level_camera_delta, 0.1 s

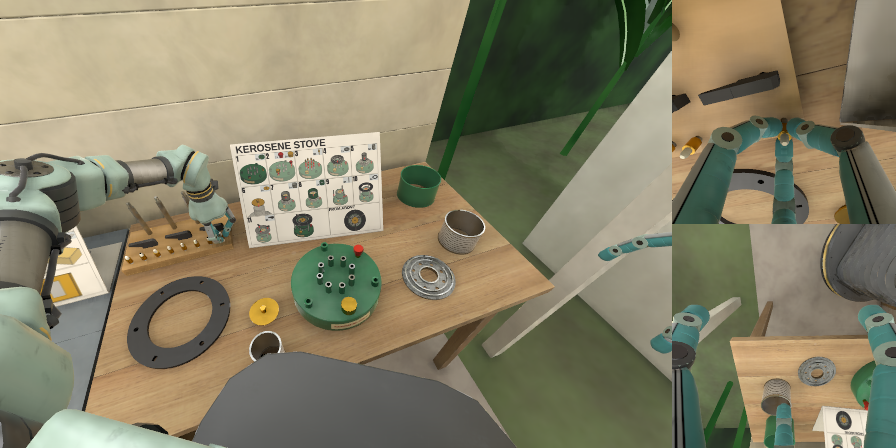R 462 343 186, 0 100 0, -98 0 21, 142, tips 0 -82 147, 71 41 147, -71 41 147. L -338 588 523, 0 100 0, 81 0 58, 7, tips 0 12 146, 9 -5 146, -11 -6 146. Base. Camera 640, 0 72 69, 100 0 0

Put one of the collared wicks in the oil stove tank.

R500500500i500500500 L512467489500500500493t500491496i487507492m513507493 B500500500
